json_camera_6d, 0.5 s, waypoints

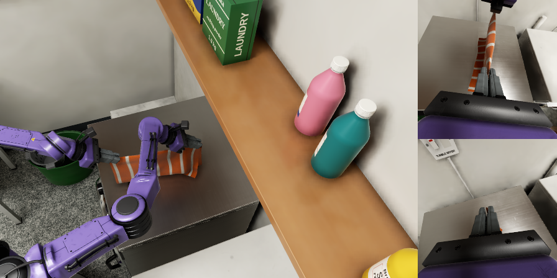R -43 17 1257, 72 22 66, 26 80 -54, 7. L -331 68 1196, 71 22 66, 25 80 -54, 7. Camera 1235, 7 -58 -82
{"right": {"position": [-0.043, 0.017, 1.257], "rotation": [0.648, -0.557, -0.519, 0.256, 0.802, -0.540], "gripper": 0.007}, "left": {"position": [-0.331, 0.068, 1.196], "rotation": [0.654, -0.551, -0.518, 0.250, 0.804, -0.539], "gripper": 0.007}}

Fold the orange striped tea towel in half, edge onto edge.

{"right": {"position": [-0.029, 0.134, 1.283], "rotation": [0.650, -0.556, -0.517, 0.255, 0.801, -0.541], "gripper": 0.007}, "left": {"position": [-0.316, 0.185, 1.221], "rotation": [0.653, -0.543, -0.527, 0.228, 0.805, -0.548], "gripper": 0.007}}
